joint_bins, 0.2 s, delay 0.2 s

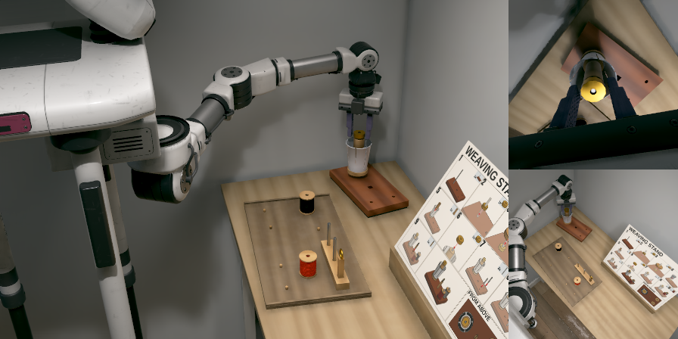R joints -61 97 92 57 83 92 127, 801 353 1001, 0 0 -100, 83 -55 0, 40. Torso joints 681. Base. Camera 208 -1185 1857, 16 85 -51, 98 -21 -4

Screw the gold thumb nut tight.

128 129 131 128 125 127 45 92 128 128 128 128
